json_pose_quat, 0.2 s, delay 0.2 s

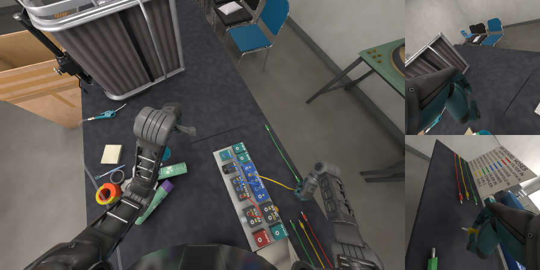R 199 -541 45, 4 15 -99, -96 28 0, 1, tips 16 35 106, 18 57 107, 7 44 65, -10 41 58. L 451 91 419, 0 0 -100, -100 0 0, 11, tips 18 -28 106, 18 -65 107, 6 -43 75, -10 -41 66. Base. Head 0 69. Camera 216 0 895, 36 0 -93, 0 -100 0
{"right": {"position": [0.199, -0.541, 0.045], "rotation": [0.061, -0.599, 0.797, 0.047], "gripper": 0.001, "thumb": [0.016, 0.035, 0.106], "index": [0.018, 0.057, 0.107], "middle": [0.007, 0.044, 0.065], "ring": [-0.010, 0.041, 0.058]}, "left": {"position": [0.451, 0.091, 0.419], "rotation": [0.000, 0.707, -0.707, 0.000], "gripper": 0.011, "thumb": [0.018, -0.028, 0.106], "index": [0.018, -0.065, 0.107], "middle": [0.006, -0.043, 0.075], "ring": [-0.010, -0.041, 0.066]}, "base": [0.000, 0.000, 0.000], "head": [0.000, 1.200]}

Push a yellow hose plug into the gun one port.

{"right": {"position": [0.208, -0.536, 0.053], "rotation": [0.063, -0.616, 0.783, 0.052], "gripper": 0.000, "thumb": [0.019, 0.050, 0.097], "index": [0.022, 0.040, 0.097], "middle": [0.007, 0.045, 0.063], "ring": [-0.011, 0.042, 0.056]}, "left": {"position": [0.450, 0.091, 0.419], "thumb": [0.017, -0.028, 0.106]}}
